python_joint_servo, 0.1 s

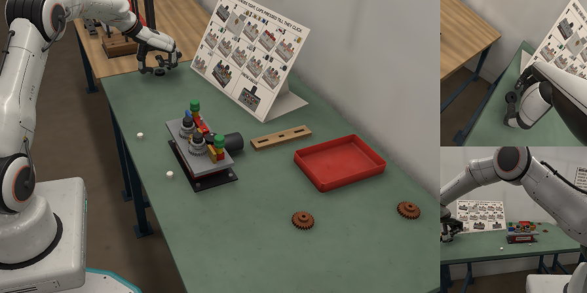R joints -67 45 69 -56 60 63, 444 665 9, 0 0 -100, 98 18 0, 27, tips 23 32 155, 24 101 156, 8 61 105, -14 57 93, -30 56 85. Torso joints 392. Base. Camera 358 -676 755, 17 75 -64, 98 -22 0
arm.servo_j([-1.177, 0.790, 1.202, -0.983, 1.045, 1.091])
arm.gripper.move(0.027)
arm.move_thumb(0.023, 0.032, 0.155)
arm.move_index(0.024, 0.101, 0.156)
arm.move_middle(0.008, 0.061, 0.105)
arm.move_ring(-0.014, 0.057, 0.093)
arm.move_little(-0.030, 0.056, 0.085)
torso.move(0.392)
base.move(0.000, 0.000, 0.000)

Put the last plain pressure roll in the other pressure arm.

arm.servo_j([-1.176, 0.796, 1.207, -0.986, 1.034, 1.105])
arm.move_middle(0.008, 0.062, 0.105)
arm.move_ring(-0.014, 0.058, 0.093)
arm.move_little(-0.030, 0.056, 0.084)
